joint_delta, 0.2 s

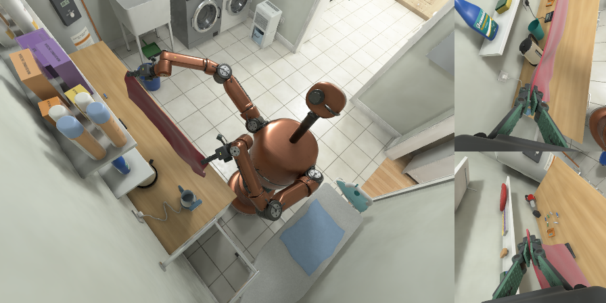R joints 40 116 -41 56 -90 42 -97, 490 -960 1342, 54 -71 -46, -64 0 -77, 3. L joints 107 17 -41 87 -115 99 168, 490 -223 1337, 57 -37 -73, -79 0 -62, 3. Torso joints 427. Camera 778 101 2450, -35 -24 -91, -75 65 11

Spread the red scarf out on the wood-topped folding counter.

R487512493505523487502497 L504501499509499503506497 T476
